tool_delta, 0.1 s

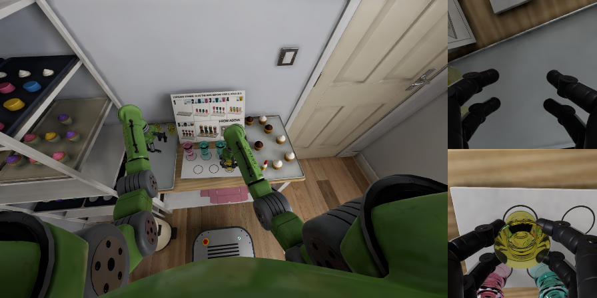R 33 728 380, -5 100 -1, -99 -5 -9, 30, tips 18 -25 146, 18 21 146, -18 20 146, -18 -23 146. L -358 683 471, 10 99 10, -28 12 -95, 51, tips 19 34 146, 18 -34 147, -18 -34 146, -18 34 146. Base. Camera 796, 0 84 55, 100 0 0

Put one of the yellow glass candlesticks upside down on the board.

R500500502500500500485t500509498i501488497m501490497r501513496 L500500500500500500501t500500500i500500500m500500500r500500500 B500500500
